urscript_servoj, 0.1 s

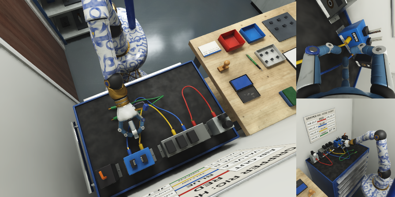R joints 22 17 9 116 -48 -12 97, 654 -97 72, 84 -1 -55, 27 -86 43, 26, tips 0 -20 132, 18 10 132, -19 10 133. Torso joints 489. Base. Camera 767 -82 786, -33 13 -94, 40 92 -1
servoj([0.3772, 0.2960, 0.1536, 2.0198, -0.8322, -0.2166, 1.6890])
rq_move(208)
set_thumb([0.000, -0.020, 0.132])
set_index([0.018, 0.010, 0.132])
set_middle([-0.019, 0.010, 0.133])
set_torso([0.489])
set_base([0.000, 0.000, 0.0000])

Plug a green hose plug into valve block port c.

servoj([0.4782, 0.2844, 0.2786, 2.0051, -0.9590, -0.1357, 1.8159])
rq_move(207)
set_thumb([0.000, -0.022, 0.133])
set_middle([-0.018, 0.010, 0.132])
set_base([0.000, 0.000, 0.0002])
